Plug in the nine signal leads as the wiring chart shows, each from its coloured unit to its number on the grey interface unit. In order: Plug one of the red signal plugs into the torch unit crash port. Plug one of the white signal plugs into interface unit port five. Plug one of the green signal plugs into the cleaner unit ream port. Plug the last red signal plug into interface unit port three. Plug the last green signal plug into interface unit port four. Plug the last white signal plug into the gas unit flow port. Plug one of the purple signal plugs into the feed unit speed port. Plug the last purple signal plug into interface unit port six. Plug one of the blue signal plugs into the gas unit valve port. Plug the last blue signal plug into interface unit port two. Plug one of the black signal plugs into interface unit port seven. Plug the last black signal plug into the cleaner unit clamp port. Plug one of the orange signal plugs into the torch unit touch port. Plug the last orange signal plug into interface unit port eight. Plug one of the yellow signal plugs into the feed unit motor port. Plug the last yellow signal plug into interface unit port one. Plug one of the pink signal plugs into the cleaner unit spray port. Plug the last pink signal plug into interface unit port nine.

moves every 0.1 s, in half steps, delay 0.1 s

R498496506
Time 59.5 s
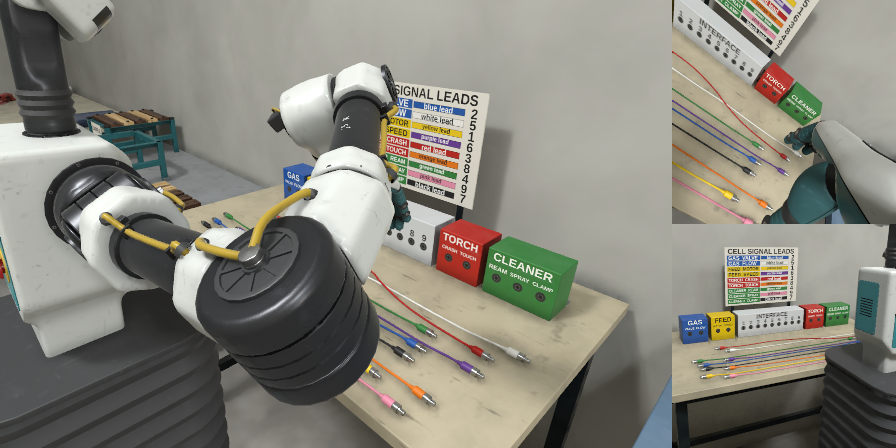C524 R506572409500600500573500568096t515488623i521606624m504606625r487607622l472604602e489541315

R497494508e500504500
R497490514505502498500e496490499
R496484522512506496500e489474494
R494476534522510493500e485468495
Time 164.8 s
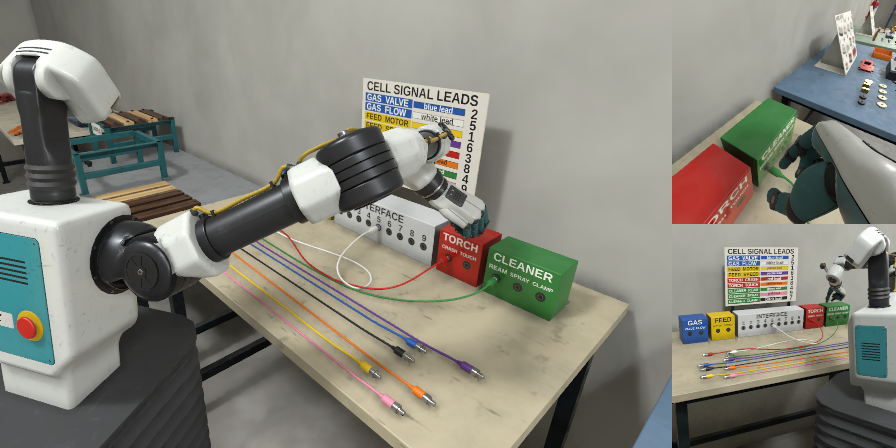C524 R565600478525587543588499452014t515527624i515567625m507542572r490539565l478539559e502541397

R411570570501450503500m500501502
R421598552501458503500
R442596532501470503500
R462572518501482503500
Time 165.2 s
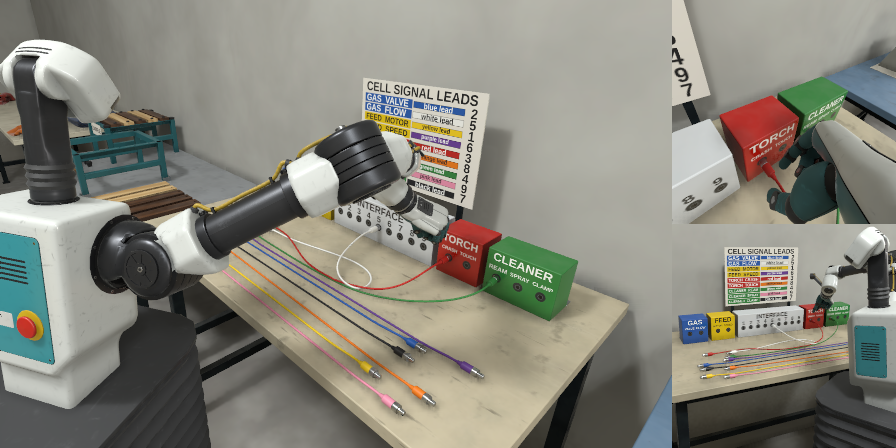C524 R550617490510587549598500480014t515527624i515567625m507543574r490540566l478539559e503543401

R478538507502492501500
R489512500
hold
hold
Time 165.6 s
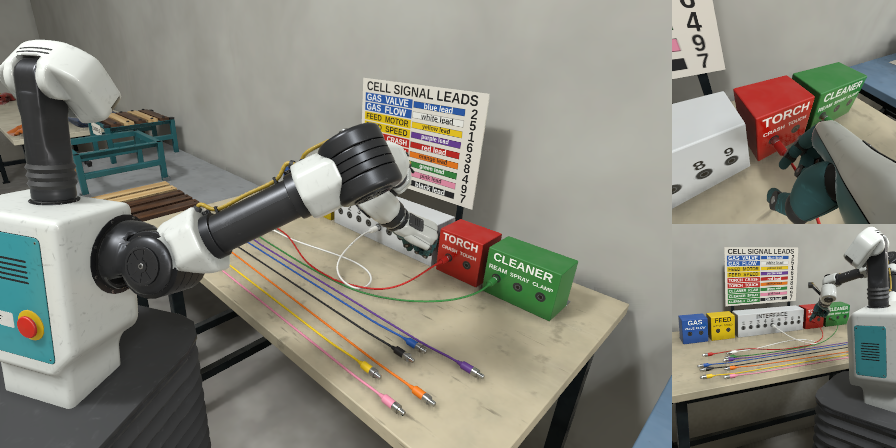C524 R547622491508586550599500483014t515527624i515567625m507543574r490540566l478539559e503543403

hold
hold
hold
R500498500
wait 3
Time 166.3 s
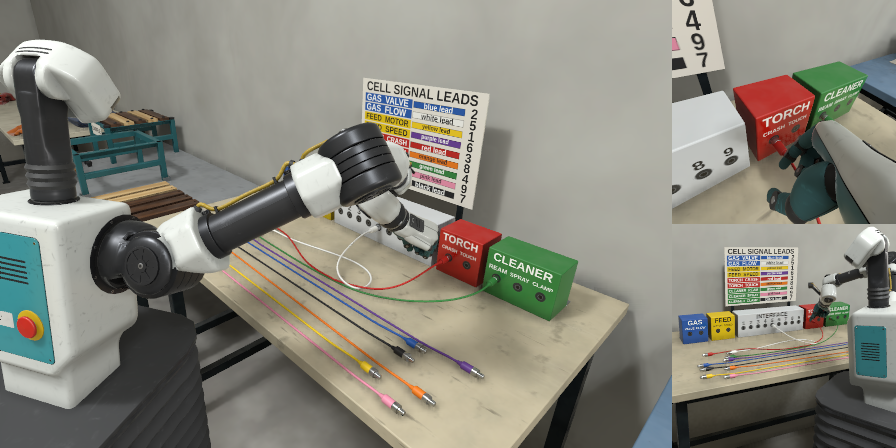C524 R547623491508587549599500483014t515527624i515567625m507543574r490540566l478539559e503543403

hold
B499499505
B498498515
B496497527
B495496537
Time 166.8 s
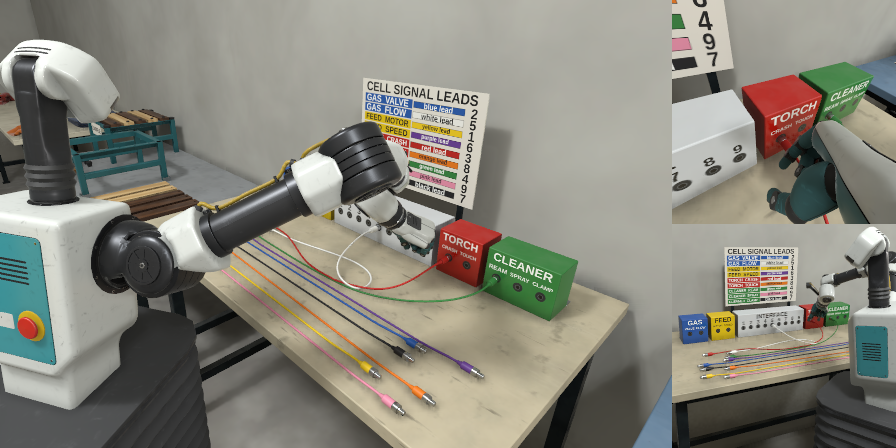C524 R544623497506586550599500487014t515527624i515567625m507543574r490540566l478539559e504543407

B494495547
B493494556
B491493565
B490493571
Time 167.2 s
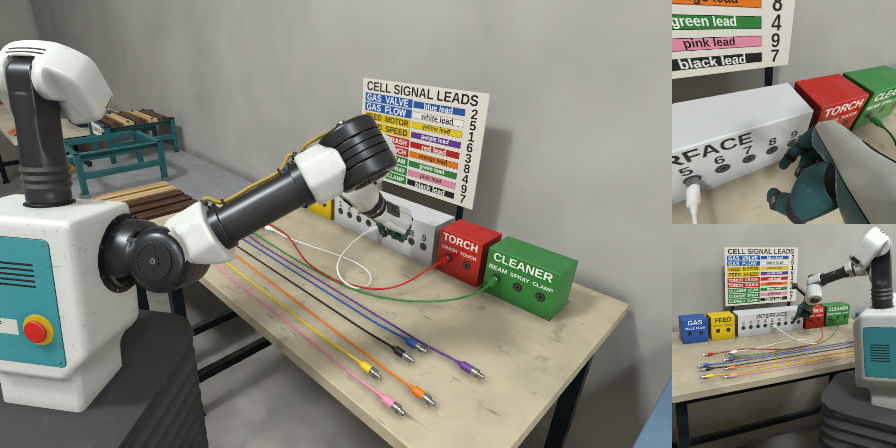C524 R529623518498587550600500503014t515527624i515567625m507543574r490540566l478539559e503543423

B490492576
B490491579
B490491581
B489491582
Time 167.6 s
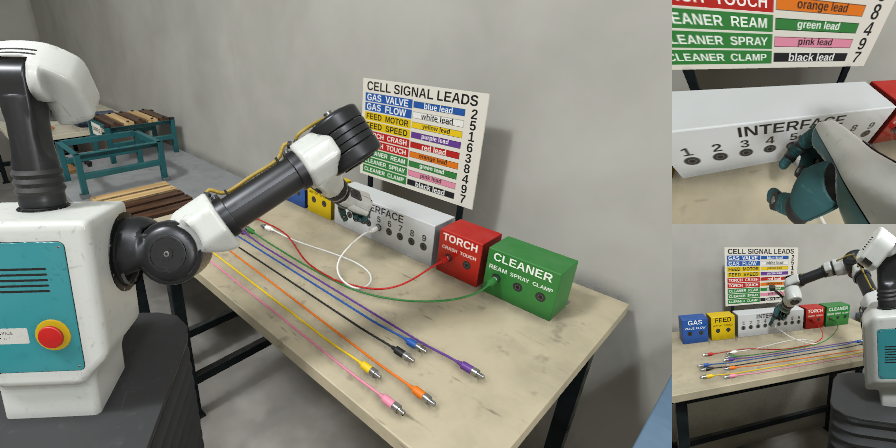C524 R501623542487587548597500526014t515527624i515567625m507543574r490540566l478539559e497543444

B489491581
B490491578
B490492575
B491493568
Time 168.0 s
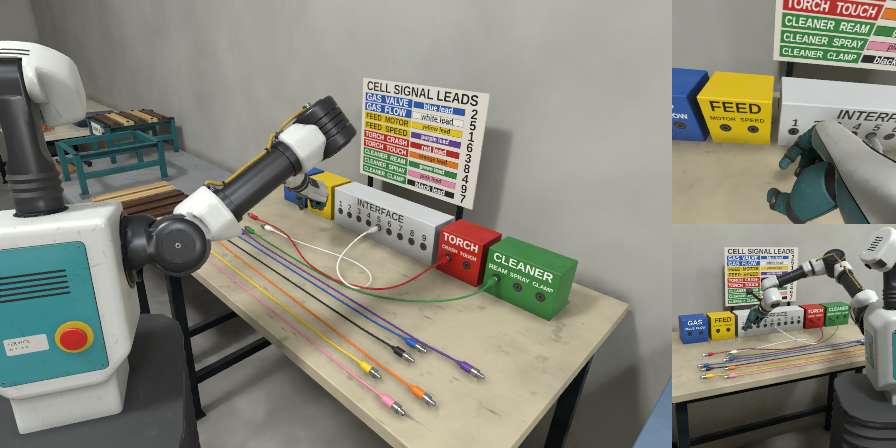C524 R468623560476587544588500547014t515527624i515567625m507543574r490540566l478539559e487543464

B492494561
B493494552
B494495544
B496496533
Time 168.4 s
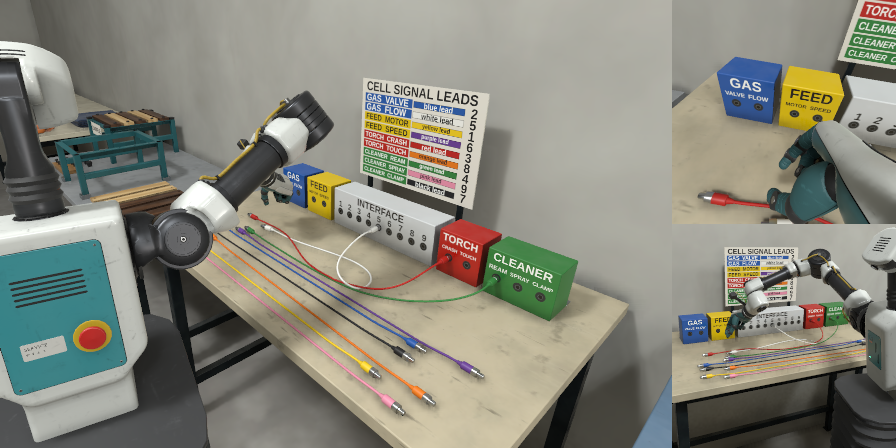C524 R443623568470587540580500560014t515527624i515567625m507543574r490540566l478539559e477543476

B497498523
B498499511
hold
hold
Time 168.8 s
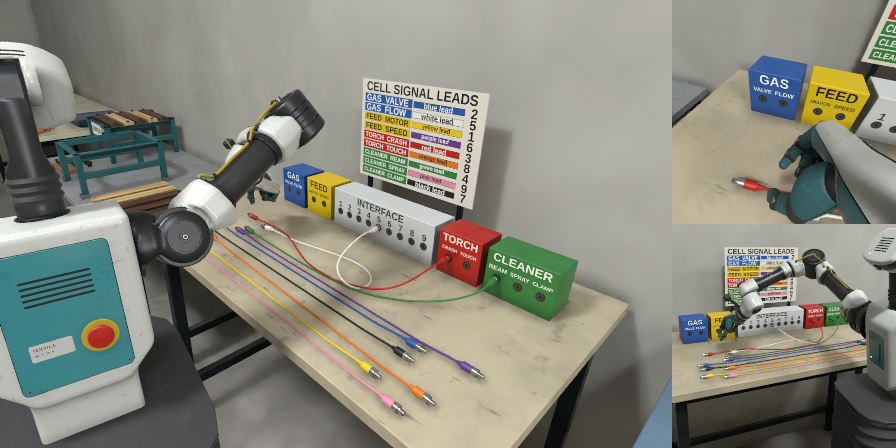C524 R436623570468587539577500564014t515527624i515567625m507543574r490540566l478539559e474543479

hold
hold
hold
R489514513500496500500
R481532529500490500500
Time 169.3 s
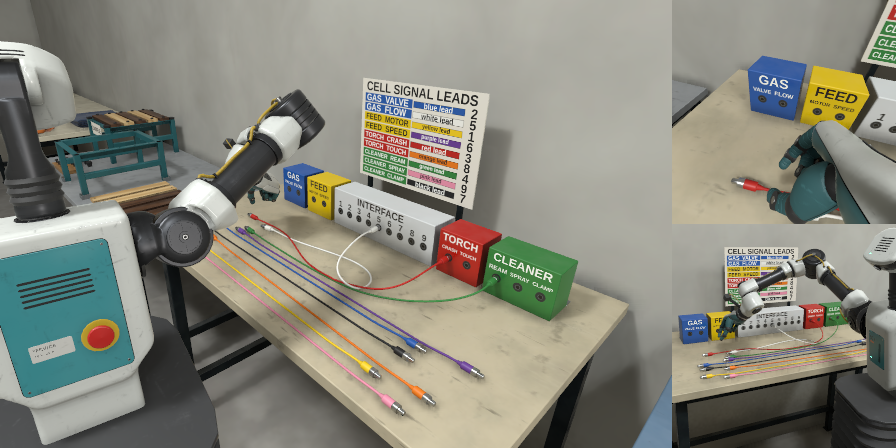C524 R436623570468586539577500564014t515527624i515567625m507543574r490540566l478539559e472543480

R473546539500486500500
R473550539500486500500
R482546525502490501500
R490540511
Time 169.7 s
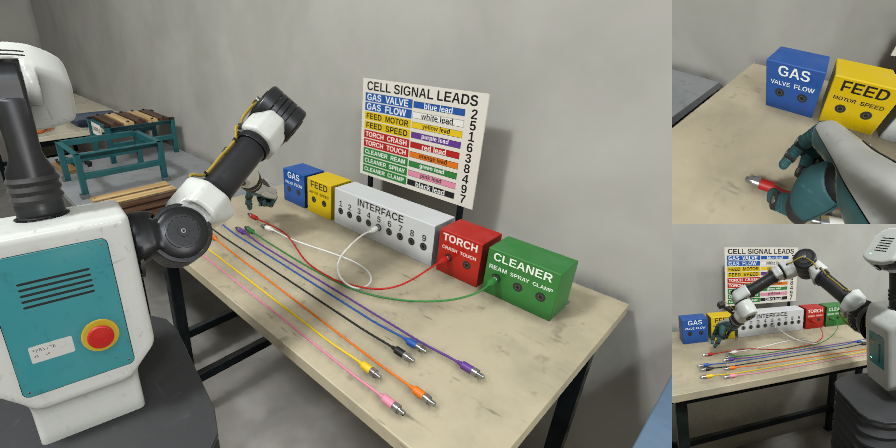C524 R431633578465587535571500570014t515527624i515567625m507543574r490540566l478539559e460544488

R497530501
R499524497500500500500
R501518496
R501514498
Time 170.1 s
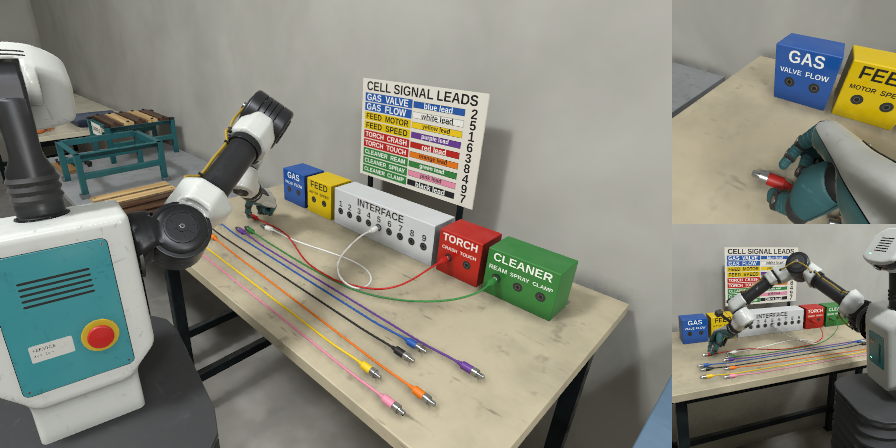C524 R431640579464586535570501571014t515527624i515567625m507543574r490540566l478539559e456546491

R501508498
hold
hold
Rt499503500i500498500
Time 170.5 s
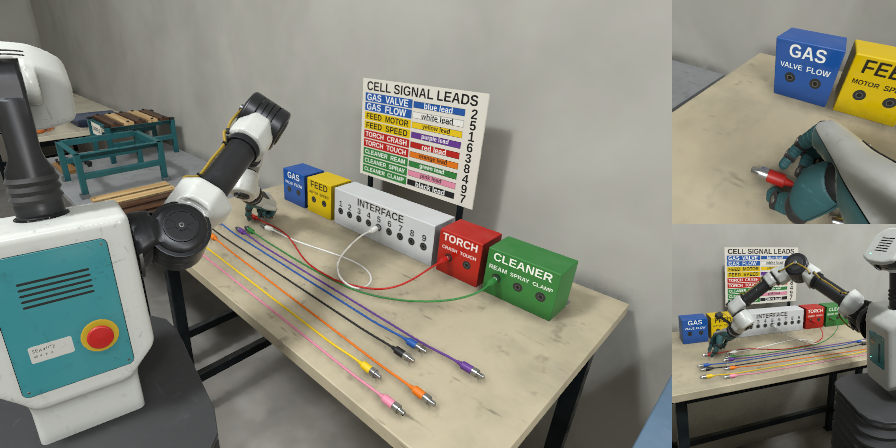C524 R431641579464586535570500571014t516527624i515567625m507543574r490540566l478539559e456547491

Rt500507499i501493499m500500498r500501498l501501498
Rt500514497i502487497m500500497r500500497
Rt501521493i503481493m500500497l501501497
Rt500518494i502484494m500500497r500500497
Rm500500497r500500497l500500498
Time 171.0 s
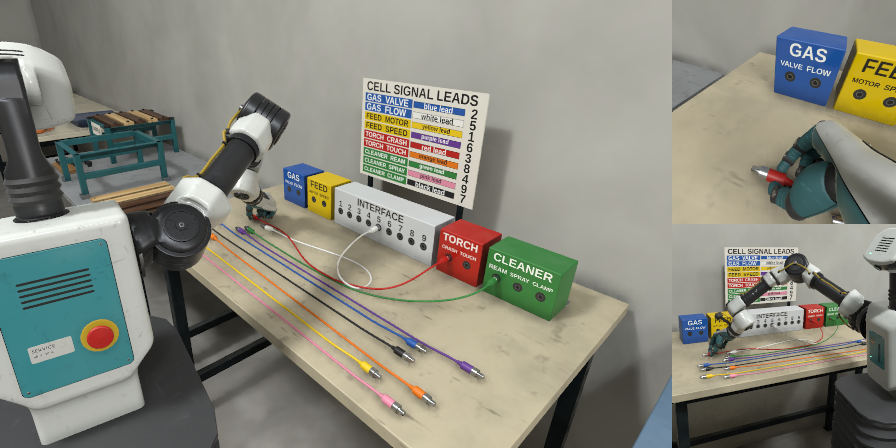C524 R431642579464586535570501571002t517534623i516559623m507543571r491540563l479540557e456547492

R499498496m500500497l500500498
Rt500517494i503485494m500500497r500500497l500500498
Rm500500497l500501498
Rt500516494m500500497r500500497l500501498
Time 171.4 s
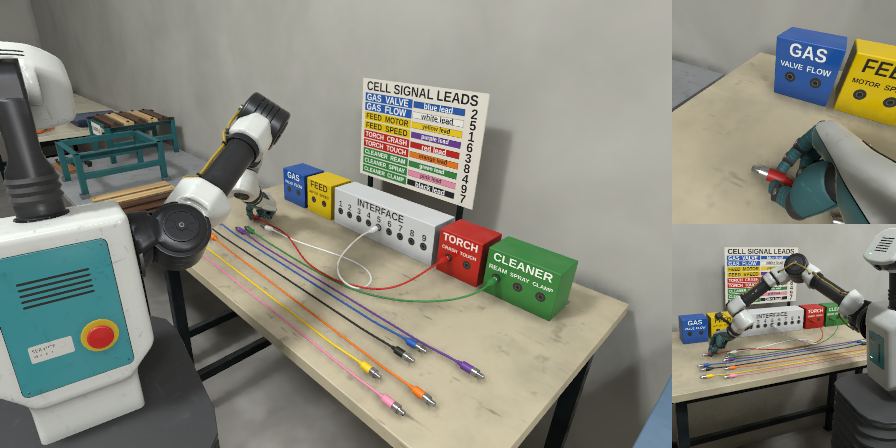C524 R431642579464586535570500571002t517535623i516559624m507543567r491540560l479540554e456547492

R499496497
Rm500501498r499501498l500501498
R501494498
R501492496t500510497i501490497m500501498l500501498
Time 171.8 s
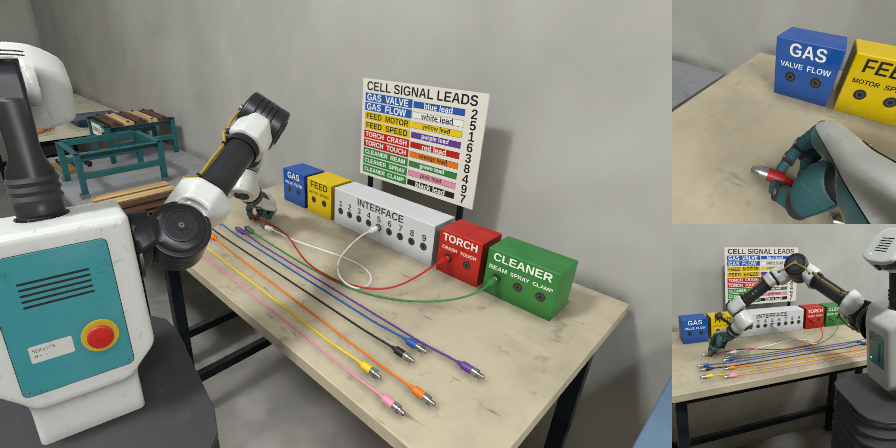C524 R431642579464586535570500571002t517535623i517559624m507544564r490540557l478541552e456547492

Rt500508498i500492498r500501499
Rt500504499i500495499m500501498
Rr500502499
R499496497t501507498i501493498
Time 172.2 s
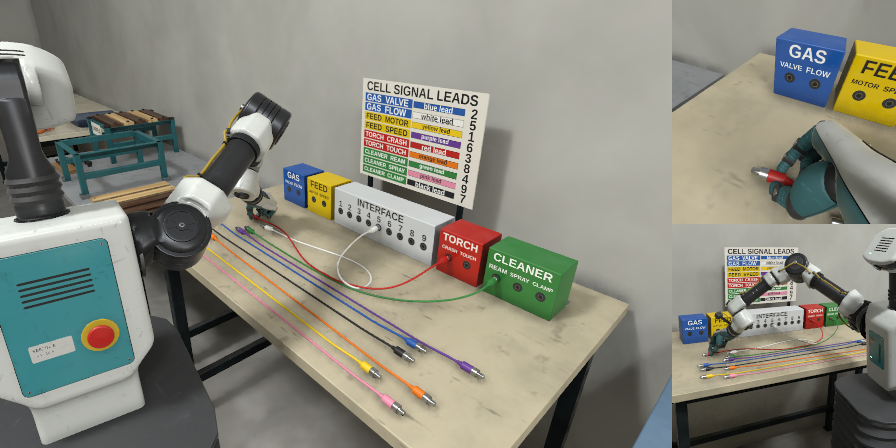C524 R431641579464586535570500571004t516534624i516560624m507545562r490541556l478542551e456547491

hold
R499484497
R498464495
R498444493
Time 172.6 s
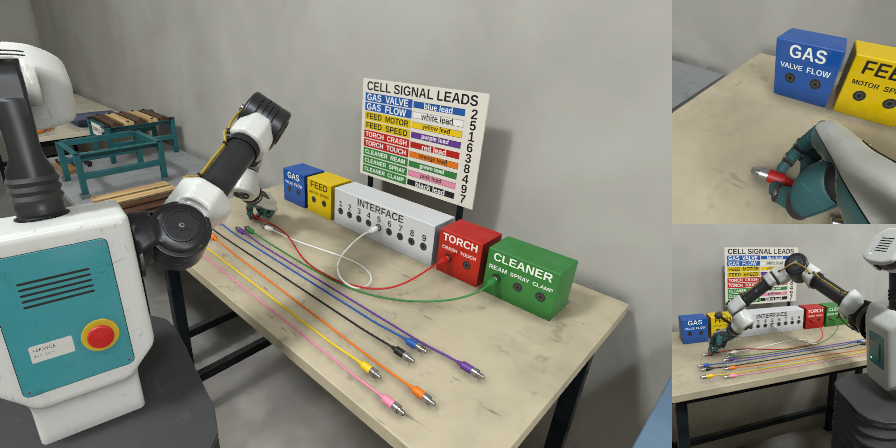C524 R431640579464586535570500571004t516534624i516560624m507545562r490543556l478542551e457546490

R499430496
R511428493499508502500
R534432489497524503500
R558448481494544504500
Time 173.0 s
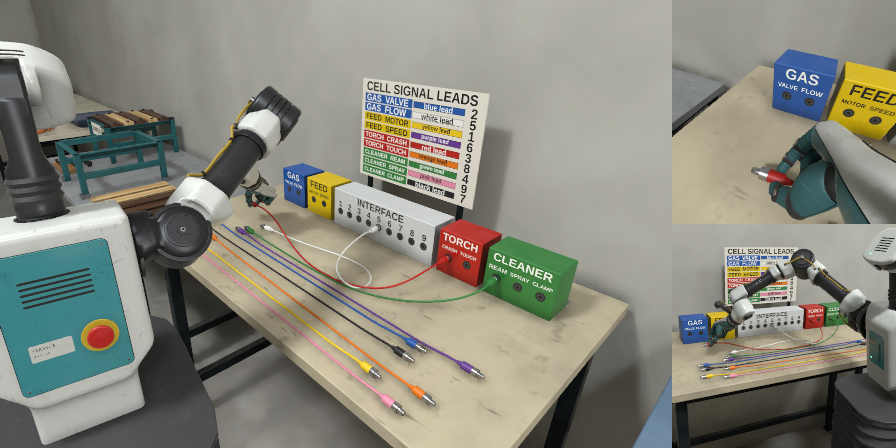C524 R432627578465586536573501568004t516534624i516560624m507545562r490543556l478542551e465542484

R581462476494560506500t501509497i501492497m500500501
R592476469493570508500t502512497i502489497
R595484462494574506500t502514496i502487496
R592486452494576504500t502515495i503486495
